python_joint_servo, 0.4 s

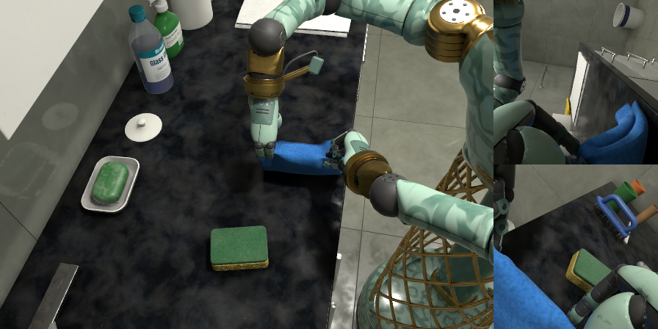R joints 77 73 116 106 -84 -75 -13, 389 -253 93, -10 -10 -99, 70 70 -14, 1, tips 14 28 105, 14 45 106, 5 38 53. L joints 108 0 62 90 9 -21 -128, 316 -179 92, 24 -55 -80, 68 68 -26, 0, tips 11 -35 105, 13 -50 106, 6 -38 52. Torso joints 704. Camera 641 166 724, -26 -53 -81, -85 53 -7
right.servo_j([1.338, 1.277, 2.029, 1.854, -1.462, -1.316, -0.223])
right.gripper.move(0.001)
right.move_thumb(0.014, 0.028, 0.105)
right.move_index(0.014, 0.045, 0.106)
right.move_middle(0.005, 0.038, 0.053)
left.servo_j([1.887, 0.007, 1.084, 1.576, 0.151, -0.373, -2.231])
left.gripper.move(0.000)
left.move_thumb(0.011, -0.035, 0.105)
left.move_index(0.013, -0.050, 0.106)
left.move_middle(0.006, -0.038, 0.052)
torso.move(0.704)

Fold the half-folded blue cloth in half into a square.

right.servo_j([1.248, 1.081, 1.994, 1.745, -1.624, -1.250, -0.172])
right.gripper.move(0.000)
right.move_thumb(0.013, 0.037, 0.102)
right.move_index(0.015, 0.035, 0.102)
right.move_middle(0.005, 0.037, 0.053)
left.servo_j([1.789, 0.058, 1.005, 1.500, 0.075, -0.429, -2.322])
left.gripper.move(0.001)
left.move_thumb(0.014, -0.047, 0.101)
left.move_index(0.015, -0.037, 0.102)
left.move_middle(0.005, -0.038, 0.052)
